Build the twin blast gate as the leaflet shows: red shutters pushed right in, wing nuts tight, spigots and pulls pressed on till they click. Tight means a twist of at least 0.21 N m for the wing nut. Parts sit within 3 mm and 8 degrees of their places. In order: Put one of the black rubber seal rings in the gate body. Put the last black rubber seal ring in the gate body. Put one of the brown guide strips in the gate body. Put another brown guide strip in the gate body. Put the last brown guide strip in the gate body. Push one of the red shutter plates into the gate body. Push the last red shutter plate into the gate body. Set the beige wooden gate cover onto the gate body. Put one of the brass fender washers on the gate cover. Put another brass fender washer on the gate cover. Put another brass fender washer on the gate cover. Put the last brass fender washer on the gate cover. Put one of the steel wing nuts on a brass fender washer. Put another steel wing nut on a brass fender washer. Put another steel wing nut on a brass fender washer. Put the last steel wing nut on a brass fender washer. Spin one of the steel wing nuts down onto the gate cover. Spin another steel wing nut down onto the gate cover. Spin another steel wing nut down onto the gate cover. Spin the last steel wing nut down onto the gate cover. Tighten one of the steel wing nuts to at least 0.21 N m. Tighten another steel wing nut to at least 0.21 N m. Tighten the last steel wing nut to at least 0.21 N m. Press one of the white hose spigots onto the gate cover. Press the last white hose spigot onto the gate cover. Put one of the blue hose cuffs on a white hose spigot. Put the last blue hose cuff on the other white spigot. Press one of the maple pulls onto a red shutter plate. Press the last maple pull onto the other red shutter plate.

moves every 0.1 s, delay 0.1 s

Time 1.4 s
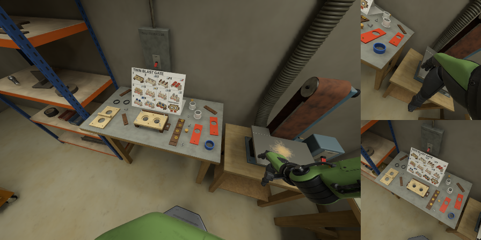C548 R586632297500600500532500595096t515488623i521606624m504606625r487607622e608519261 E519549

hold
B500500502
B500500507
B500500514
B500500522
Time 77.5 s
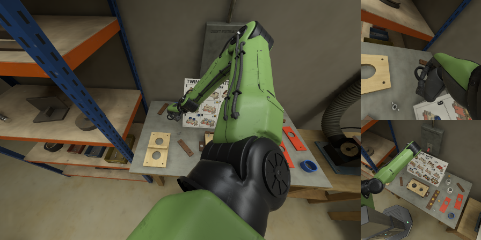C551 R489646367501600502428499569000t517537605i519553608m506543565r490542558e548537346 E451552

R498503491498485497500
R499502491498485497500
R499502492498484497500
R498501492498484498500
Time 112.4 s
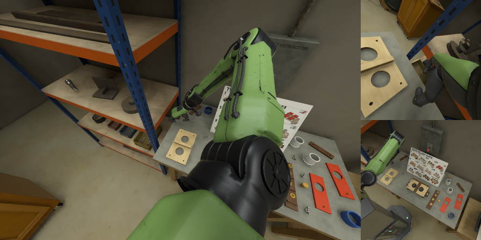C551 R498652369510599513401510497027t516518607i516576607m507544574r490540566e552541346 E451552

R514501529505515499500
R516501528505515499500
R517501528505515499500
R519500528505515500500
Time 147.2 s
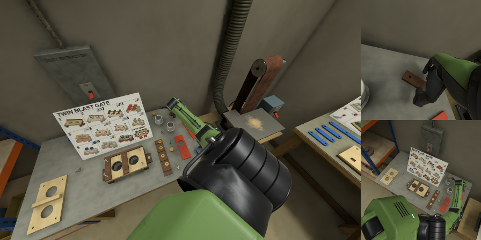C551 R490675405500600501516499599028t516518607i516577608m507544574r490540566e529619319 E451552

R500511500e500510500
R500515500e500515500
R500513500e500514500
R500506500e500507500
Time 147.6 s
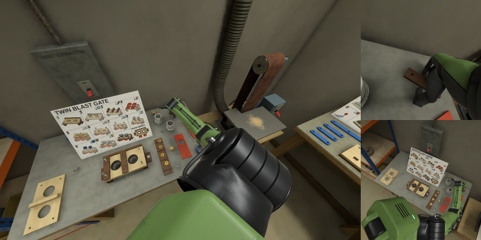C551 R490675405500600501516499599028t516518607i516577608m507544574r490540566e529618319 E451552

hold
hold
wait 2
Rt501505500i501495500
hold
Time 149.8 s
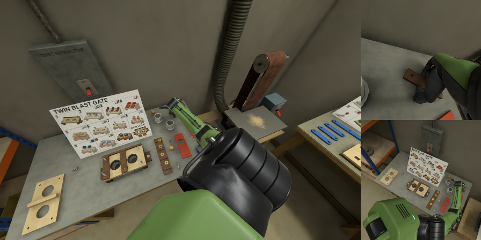C551 R490675405500600501516499599016t517522607i518563608m507544571r490540563e529619319 E451552

Rm500500497r500500497
hold
Rm500500497r500501497
hold
hold
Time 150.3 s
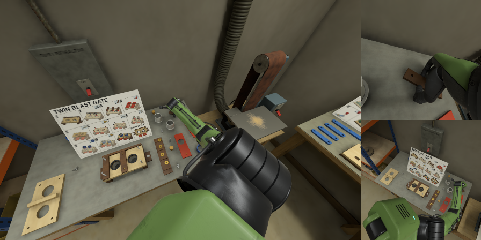C551 R490675405500600501516499599016t517523607i518563609m507544567r490540558e529619319 E451552

R500499500m500500497r500501499
R500493500e500493500
R500487500e499486500
R499486500m500501499r500501499e499485500
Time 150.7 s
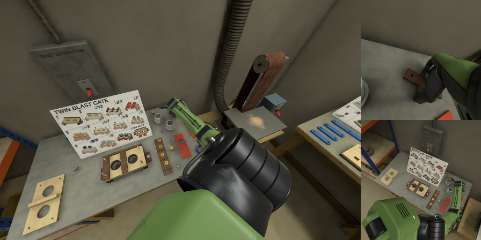C551 R490675405500600501516499599016t517523607i518563609m507544563r490542557e529620319 E451552

R500492499e499492500
hold
hold
hold
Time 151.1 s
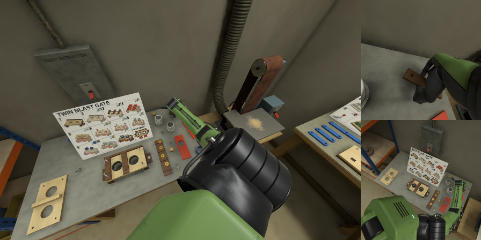C551 R490675405500600501516499599016t517523607i518563609m507545562r490543556e529619319 E451552

R499495500e500496500
R499488500e500489500
R500481500e500482500
R500478500e500479500
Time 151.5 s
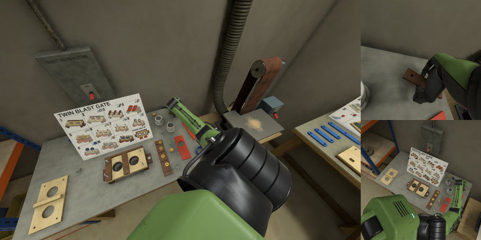C551 R490675405500600501516499599016t517523607i518563609m507545562r490543556e529619319 E451552

R501480500e500479500
R500488500e500487500
hold
hold
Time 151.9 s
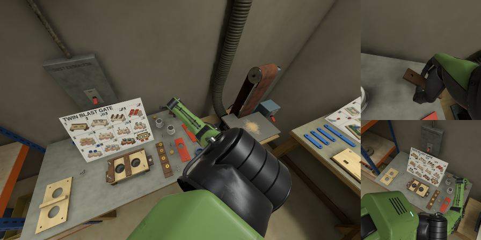C551 R490675405500600501516499599016t517523607i518563609m507545562r490543556e529619319 E451552

hold
hold
hold
R506497502502500500500
R512494506504499499500
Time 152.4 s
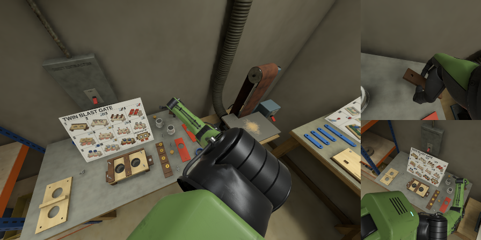C551 R490675405500600501516499599016t517523607i518563609m507545562r490543556e529619319 E451552

R520490509506498498500
R525486511507498497500
R530481513509497497500
R530477515511496496500
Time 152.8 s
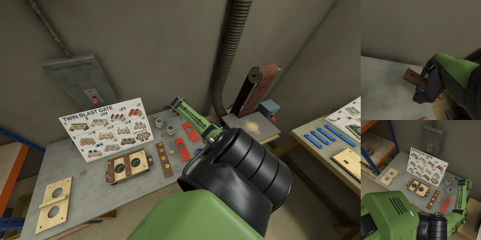C551 R496672408502600508514492599016t517523607i518563609m507545562r490543556e537618319 E451552

R528473514511494496500
R525470511511492496500
R520468508511491495500
R516468505511490495500
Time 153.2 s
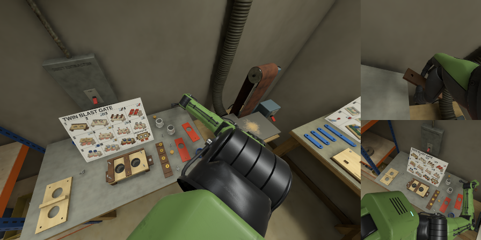C551 R510660415507596525504474597016t517523607i518563609m507545562r490543556e551612320 E451552

R509469503510488495500
R505471500509487496500
R500473497507487496500
R496476494506487495500
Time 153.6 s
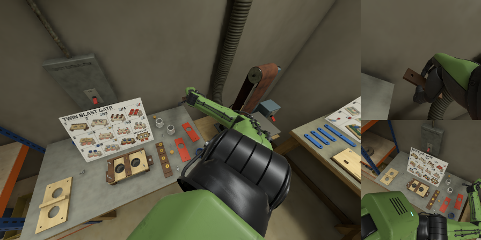C551 R515646417508591541486461591016t517523607i518563609m507545562r490543556e565602322 E451552

R492479491505486495500
R488482488504485496500
R485485485503485496500
R483488482502485496500
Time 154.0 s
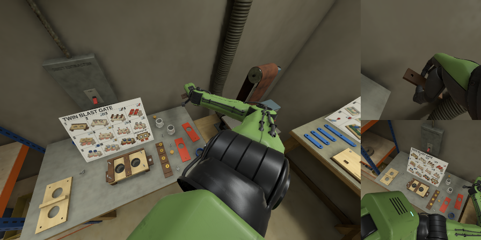C551 R511636414504587549465455582016t517523607i518563609m507545562r490543556e574590324 E451552

R482491479501485496500
R481493477500485496500
R481495474499485496500
R480497472498484496500
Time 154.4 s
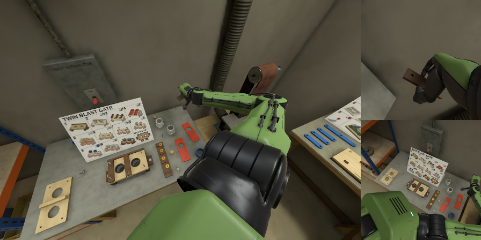C551 R503632406499586551445457571016t517523607i518563609m507545562r490543556e578580326 E451552

R480500470497484496500
R481501469496485496500
R482502469496485496500
R483502468495485496500t499502499i501493496
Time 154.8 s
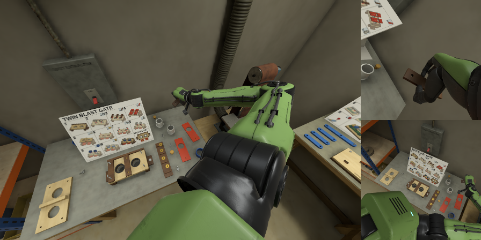C551 R494632393493588547427463558016t517523607i518563609m507545562r490543556e578569329 E451552

R484504467494486496500
R486506466493486496500
R488508464493486496500
R489509461493487496500
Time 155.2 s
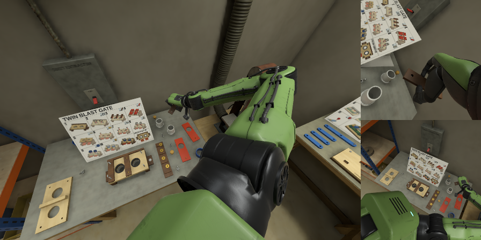C551 R488634379489592538415472544016t517523607i518562608m507545562r490543556e575558334 E451552

R491509460492487497500
R493508460492488496500
R494507459492488496500
R495507458491488496500
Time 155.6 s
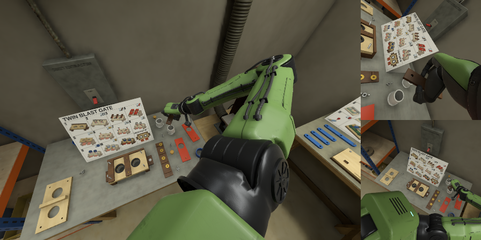C551 R484638362488596526406481529016t517523607i518562608m507545562r490543556e571552337 E451552

R498507460491489496500
R500506461491489496500
R501506464492490496500
R502505467492491496500
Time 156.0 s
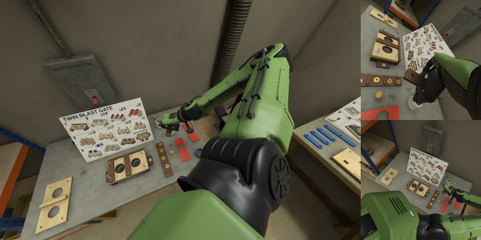C551 R483641344491599512402489515016t517523607i518562608m507545562r490543556e566547340 E451552

R502504474494494497500
R502503482496496498500
R501501490498497499500
hold
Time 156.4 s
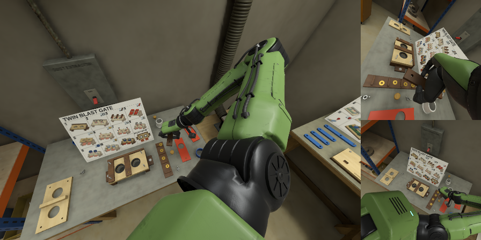C551 R484643332495600503400494506016t517523607i518562608m507545562r490543556e562545342 E451552

R500500500499500500500
hold
hold
hold
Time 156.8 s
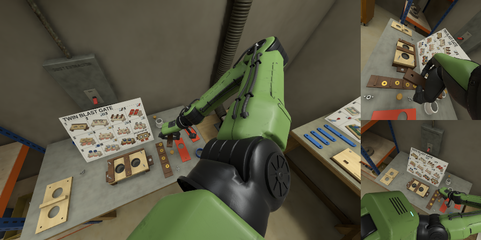C551 R484643331495600501400495505016t517523607i518562608m507545562r490543556e561544342 E451552

hold
B500500503
B500500515
R499499500 B500500533
B500500549
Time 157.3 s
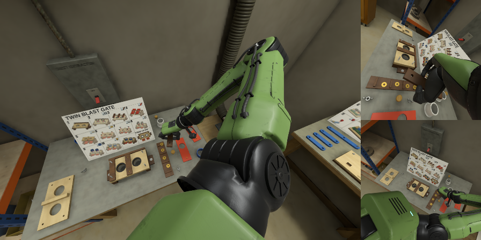C551 R484643331495600501400494505016t517523607i518562608m507545562r490543556e562544342 E451552

B500500560
B500500567
R499499499 B500500569
B500500567
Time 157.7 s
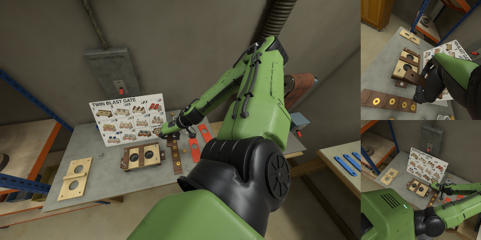C551 R484643331495600501400495505016t517523607i518562608m507545562r490543556e564544341 E451552

B500500559
B500500547
B500500531
R501500500 B500500514
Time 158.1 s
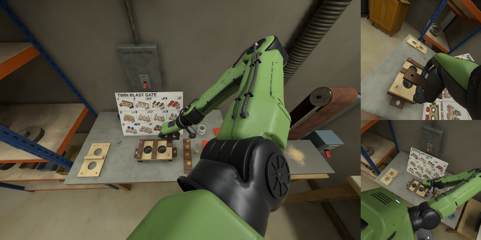C551 R484643331495600501400495505016t517523607i518562608m507545562r490543556e563544342 E451552

R502501500
hold
hold
hold
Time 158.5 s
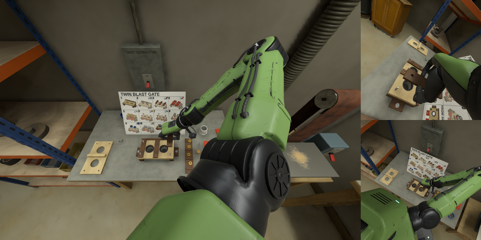C551 R484643331495600501400495505016t517523607i518562608m507545562r490543556e561544342 E451552

hold
R500501500
R500507500e500507500
R500515500e499515500
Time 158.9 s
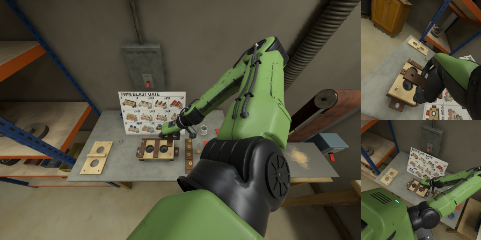C551 R484643331495600501400495505016t517523607i518562608m507545562r490543556e561544342 E451552

R499523500e501522500
R499527500e502525499
R499528499e502525499
R498526499e501523500
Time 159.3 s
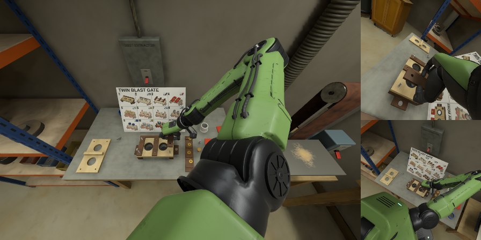C551 R484644331495600501400495505016t517523607i518562608m507545562r490543556e562544342 E451552

R497524499e500522500
R497524500e499522500
R497520500e498520501
R497513500e497513501
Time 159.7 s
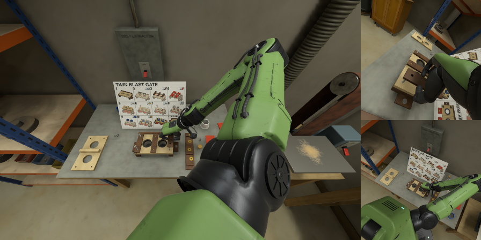C551 R484644331495600501400495505016t517523607i518562608m507545562r490543556e562544342 E451552

hold
R500500499
hold
hold
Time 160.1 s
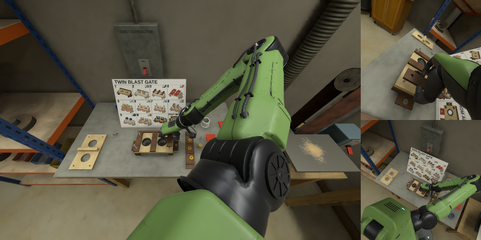C551 R484643331495600501400495505016t517523607i518562608m507545562r490543556e561544342 E451552

hold
R499498499500500499500
R497497498
R497496497500499498500
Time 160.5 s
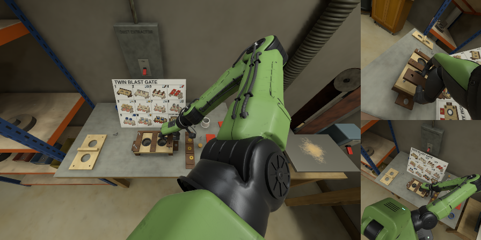C551 R483643331495600501400495505016t517523607i518562608m507545562r490543556e560544342 E451552

R497496497501499498500t498502499
hold
hold
hold
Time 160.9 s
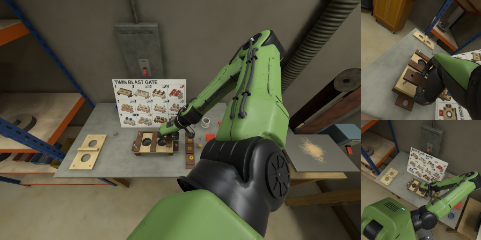C551 R483642330497600502400497504016t516523607i518562608m507545562r490543556e557541344 E451552

R500502500
R499508500e499507500
R499513500e498512501
R499512500e498512500
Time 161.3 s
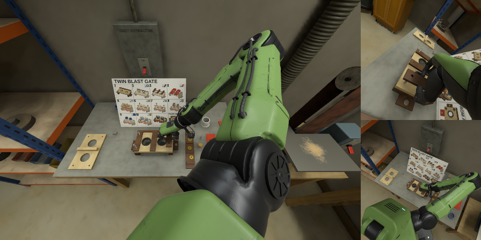C551 R483642330497600502400497504016t516523607i518562608m507545562r490543556e557540344 E451552

R500506500
hold
hold
R499499500499502500500
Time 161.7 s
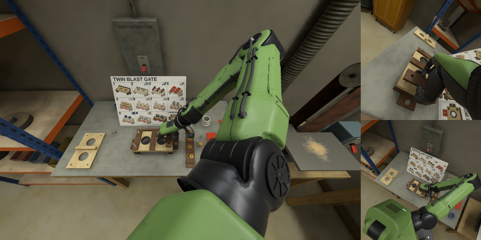C551 R483641330497600502400497504016t516523607i518562608m507545562r490543556e557541344 E451552

R499499500499503500500
R499499500499502500500
hold
R500500500
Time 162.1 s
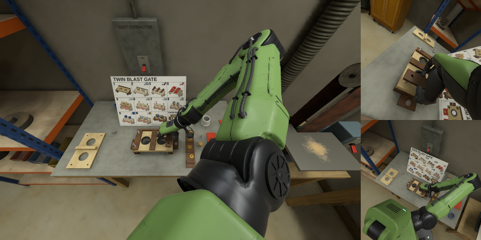C551 R482641330497600500400497507016t516523607i518562608m507545562r490543556e557541344 E451552

hold
hold
R500502500
R500504500
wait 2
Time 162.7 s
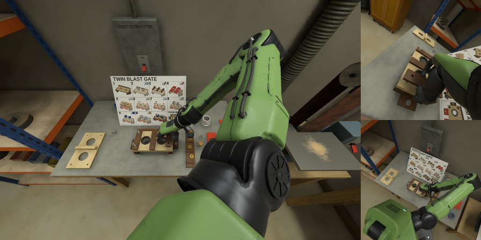C551 R483641330497600501400497507016t516523607i518562608m507545562r490543556e557541344 E451552

hold
R500501499t501502499
R500504500e499504500
R500507500e499507500
R500508500e499507500
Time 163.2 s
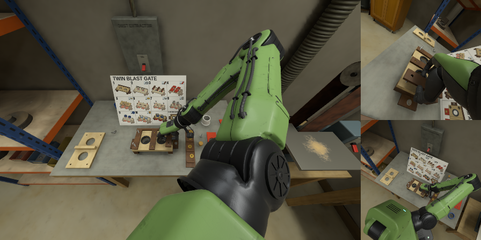C551 R482641330497600501400497507016t517523607i518562608m507545562r490543556e557541344 E451552

hold
hold
hold
hold
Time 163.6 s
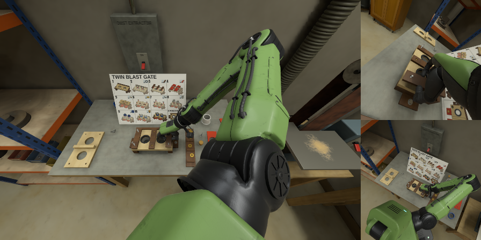C551 R482641330497600501400497507016t517522607i518562608m507545562r490543556e557541344 E451552

hold
R500496500e500496500
R500490500e500490500
R500486499e500486500
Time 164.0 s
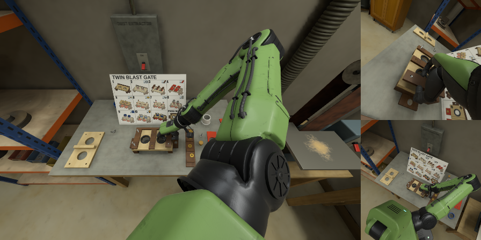C551 R482641330497600501400497507016t517522607i518562608m507545562r490543556e557541344 E451552

R500488499e500488500
R500494500
Rt499503498i501494497
hold
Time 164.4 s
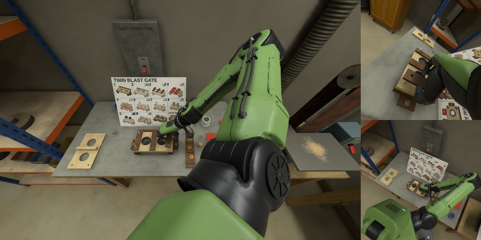C551 R482641330497600501400497507016t517522607i518562608m507545562r490543556e557541344 E451552

hold
hold
R500500500499499500500
R500500500499498500500
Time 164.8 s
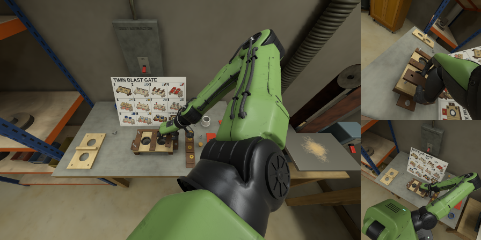C551 R482641330497600500400497507016t517523607i518563608m507545562r490543556e557541344 E451552

R500501500498497499500
R500501501498497499500
hold
hold
